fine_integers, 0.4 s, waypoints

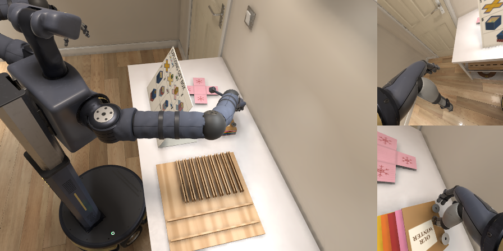R 656 -364 61, 0 0 -100, 99 12 0, 40, tips 15 19 124, 23 74 125, 6 75 125, -10 40 66, -22 40 59. L 317 374 282, 0 0 -100, -100 0 0, 96, tips 15 12 123, 21 -106 124, 4 -106 125, -13 -107 122, -28 -104 102. Base. Camera -168 -729 1002, 50 38 -78, 66 -75 6
65640,-36423,6055,20795,23490,-13,4022,1532,1922,12415,2333,7418,12521,625,7470,12533,-1026,4024,6563,-2191,3985,5854,31703,37425,28195,-22216,22212,5,9600,1502,1198,12309,2112,-10565,12424,399,-10619,12530,-1256,-10690,12154,-2815,-10436,10223,0,0,0

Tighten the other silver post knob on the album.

65656,-36350,5999,24244,20024,43,4009,1519,1976,12396,2265,7466,12565,622,7452,12529,-1030,4018,6559,-2092,3885,5952,31771,37326,28243,-22207,22215,4,9600,1502,1198,12309,2112,-10565,12424,399,-10619,12530,-1257,-10690,12154,-2815,-10436,10223,-1,-30,-5
